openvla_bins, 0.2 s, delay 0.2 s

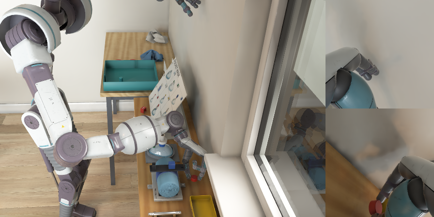R 137 289 1556, -9 100 2, 99 9 -14, 12, tips 21 34 153, 23 79 155, 9 54 85. L 136 -452 1623, 77 62 14, -29 55 -79, 119, tips 21 13 152, 30 -130 154, 6 -130 154. Camera 1131, 4 -84 -54

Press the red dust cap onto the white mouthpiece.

117 95 143 128 125 126 0 128 128 128 128 127 127 128 128 128 128 128 128 128 128 128 255 128 128 128 128 128 128 128 128 128
